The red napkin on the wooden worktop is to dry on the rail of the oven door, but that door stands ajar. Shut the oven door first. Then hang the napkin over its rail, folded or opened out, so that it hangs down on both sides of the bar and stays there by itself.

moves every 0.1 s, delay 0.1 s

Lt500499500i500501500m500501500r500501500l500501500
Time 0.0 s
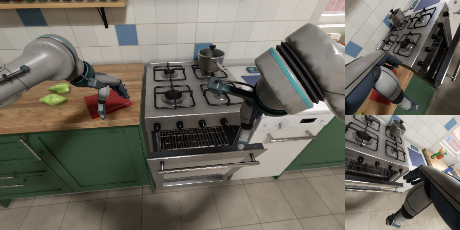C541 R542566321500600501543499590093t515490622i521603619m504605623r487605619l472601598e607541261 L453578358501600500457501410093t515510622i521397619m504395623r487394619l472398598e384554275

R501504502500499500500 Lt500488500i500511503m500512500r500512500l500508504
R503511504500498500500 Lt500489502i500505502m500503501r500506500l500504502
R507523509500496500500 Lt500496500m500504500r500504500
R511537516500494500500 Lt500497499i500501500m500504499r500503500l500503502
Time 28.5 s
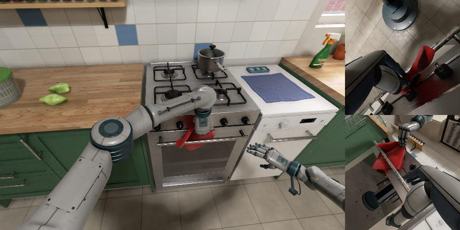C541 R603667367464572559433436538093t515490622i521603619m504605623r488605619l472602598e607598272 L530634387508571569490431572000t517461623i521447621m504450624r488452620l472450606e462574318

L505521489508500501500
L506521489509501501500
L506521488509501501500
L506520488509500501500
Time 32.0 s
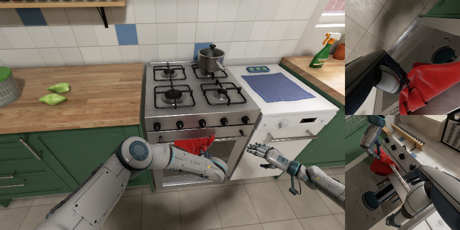C541 R603667367464572559433436538093t515490622i521603619m504605623r488605619l472602598e607598272 L536670375501519598497402519000t517461623i521447621m504451624r488452620l472450606e472588315

hold
hold
L500501500501500500500
L500502501
L500504501502500500500
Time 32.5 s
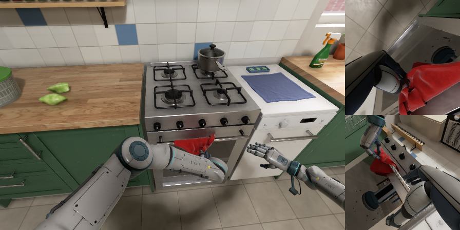C541 R603667367464572559433436538093t515490622i521603619m504605623r488605619l472602598e607598272 L536671375501518598497402518000t517461623i521447621m504451624r488452620l472450606e472588315

L500506501503501501500
L500507502504501501500
L499507502503500500500
L500505501502500500500
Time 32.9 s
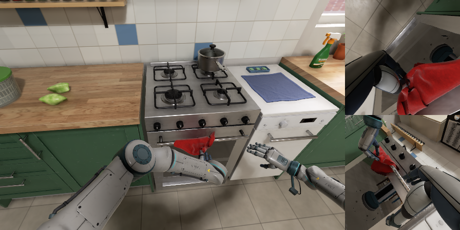C541 R603667367464572559433436538093t515490622i521603619m504605623r488605619l472602598e607598272 L536673376501514599498401514000t517461623i521447621m504451624r488452620l472450606e473590314

L500503501
L500502500501500500500
hold
hold
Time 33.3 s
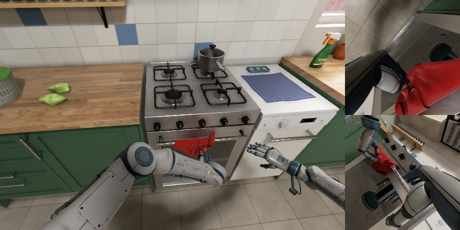C541 R603667367464572559433436538093t515490622i521603619m504605623r488605619l472602598e607598272 L536674377501512599498401512000t517461623i521447621m504451624r488452620l472450606e474592313

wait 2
L500502500
L500504501
L500504500
hold
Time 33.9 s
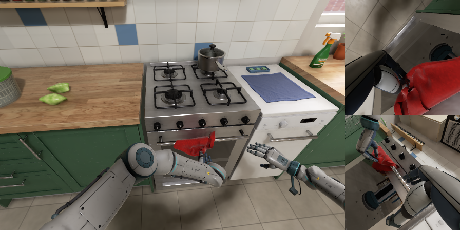C541 R603667367464572559433436538093t515490622i521603619m504605623r488605619l472602598e607598272 L536675377501512599498401512000t517461623i521447621m504451624r488452620l472450606e474592313

hold
hold
hold
hold
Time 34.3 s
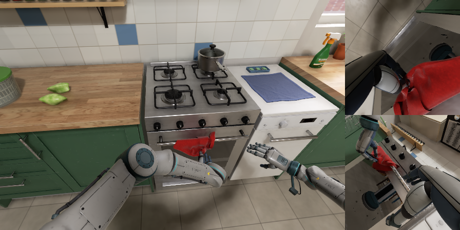C541 R603667367464572559433436538093t515490622i521603619m504605623r488605619l472602598e607598272 L536675376501512599498401512000t517461623i521447621m504451624r488452620l472450606e475593313

Lt504463477i499519491m501511494r499498500
Lt501483491i500502499m500495499r499488502l497489502
Lt498512499i500481503m499478501r498471502l497476502
Lt497528500i500476502m498470499r499469500l500472501
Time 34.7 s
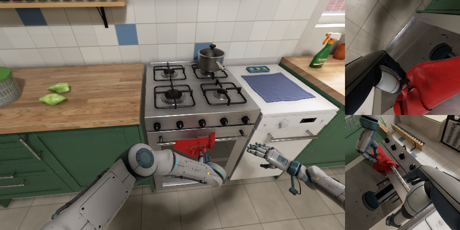C541 R603667367464572559433436538093t515490622i521603619m504605623r488605619l472602598e607598272 L536675377501512599498401512000t517459622i521444621m505447624r487446621l471445607e475593313

Lt497535501i500476501m499473498r501474499l501479499
Lt499521500i500484500m500485498r502490498l501487498
Lt500506499i500493500r501497498l502493498
hold
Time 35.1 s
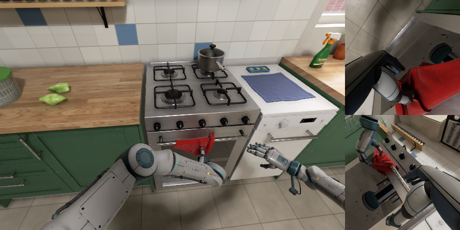C541 R603667367464572559433436538093t515490622i521603619m504605623r488605619l472602598e607598272 L536675377501512599498401512056t515489622i521418623m504417623r487417620l471419607e475593313

hold
L500501499
hold
L500501499i500498500r500502500l500502500
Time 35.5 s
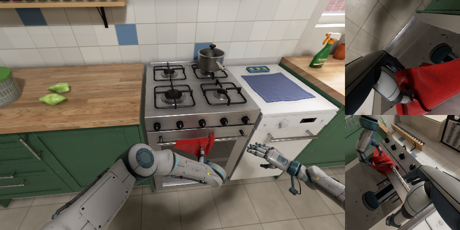C541 R603667367464572559433436538093t515490622i521603619m504605623r488605619l472602598e607598272 L536676376501512599498401512055t515487622i521417623m504417623r487417619l473416606e475593313

Lt500495500i500501500m500501500r500504500l500504501
L501501499t501490499i500504500m500503500
Lt500499500i500499500m500501500
L500501499t500497500i500501500m500502500
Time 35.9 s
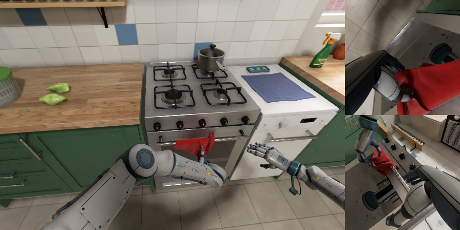C541 R603667367464572559433436538093t515490622i521603619m504605623r488605619l472602598e607598272 L537676376501512599498401512048t515481621i521419623m504419623r487421619l473420607e475593312

Lt500497500i500502500m500502500r500502500l500501500
Lt500497500i500502500m500501500
L500501499t500499500m500501500l500501500
Lt499508500i500498500m500497500r500495500l499495499
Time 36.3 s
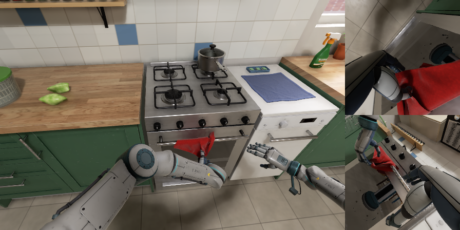C541 R603667367464572559433436538093t515490622i521603619m504605623r488605619l472602598e607598272 L536676376501512599498401512045t515480622i521420623m504420623r487422619l473421607e475593312

Ll500495499
L500500499l500496499
L500501499
hold
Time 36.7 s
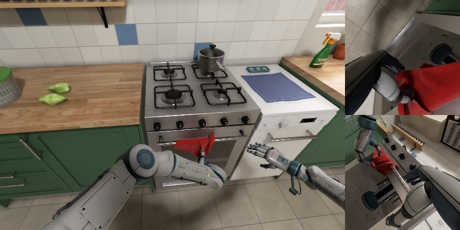C541 R603667367464572559433436538093t515490622i521603619m504605623r488605619l472602598e607598272 L537676375501512599498401512054t515487622i521418623m504417623r487418619l473416606e475593312

hold
hold
hold
hold
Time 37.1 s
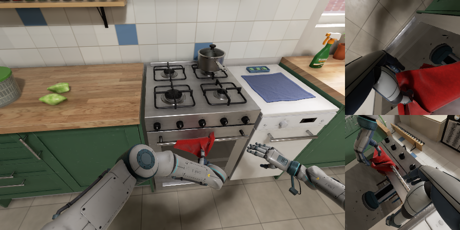C541 R603667367464572559433436538093t515490622i521603619m504605623r488605619l472602598e607598272 L536677375501512599498401512055t514487622i521418623m504417623r487417619l473416606e475593312

hold
hold
L500500498
L500500496e498502500
L499500492e497503501
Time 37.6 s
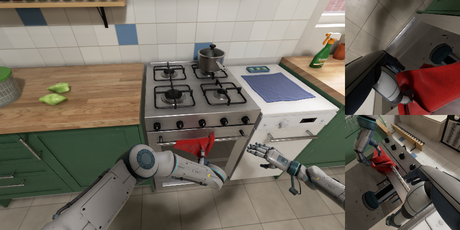C541 R603667367464572559433436538093t515490622i521603619m504605623r487605619l472602598e607598272 L537677375501512599498401512055t514487622i521418623m504417623r487417619l473416606e475593312

L499500488
L499501484
L497500481499500500500
L494499475497500500500
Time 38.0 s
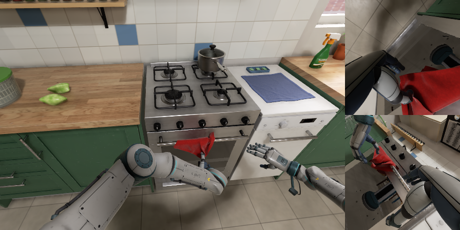C541 R603667367464572559433436538093t515490622i521603619m504605623r488605619l472602598e607598272 L536677370501512599498401512055t514487622i521418623m504417623r487417619l473416606e474593313

L490496471495500499500e487490507
L484493467494499499500e480487509
L478490465493499499500e478484509
L474488465492500499500e474481509
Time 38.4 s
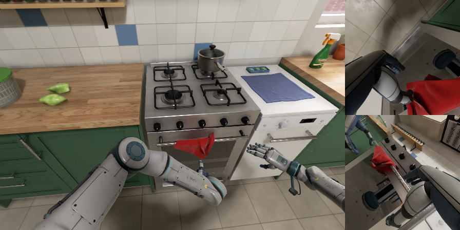C541 R603667367464572559433436538093t515490622i521603619m504605623r487605619l472602598e607598272 L532676357501519598497402519055t514487622i521418623m504417623r487417619l473416606e468588316

L474487468492500499500e475482507
L480491476494499500500e482489504
L489495487497499500500
L495499495
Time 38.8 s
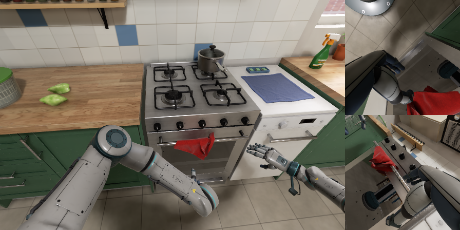C541 R603668367464572559433436537093t515490622i521603619m504605623r488605619l472602598e607599273 L521672344502529596496404529055t514487622i521418623m504417623r487417619l473416606e457582319

hold
L500500500
hold
hold
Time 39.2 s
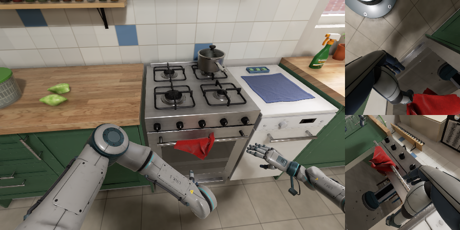C541 R603668367464572559433436538093t515490622i521603619m504605623r488605619l472602598e607599273 L520672342501530595496405530055t514487622i521418623m504417623r487417619l473416606e456581319

hold
hold
hold
hold
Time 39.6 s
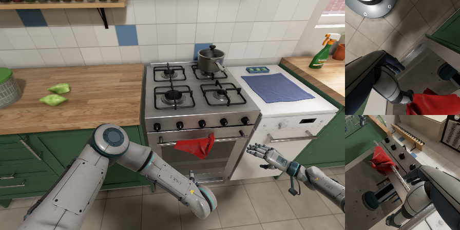C541 R603668367464572559433436538093t515490622i521603619m504605623r487605619l472602598e607599273 L520672342501530595496405530055t514487622i521418623m504417623r487417619l473416606e456581319

hold
hold
hold
hold
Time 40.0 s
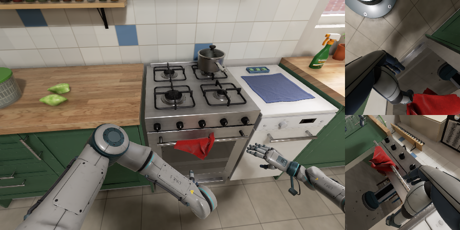C541 R603668367464572559433436538093t515490622i521603619m504605623r488605619l472602598e607599273 L520672342501530595496405530055t514487622i521418623m504417623r487417619l473416606e456581319

done
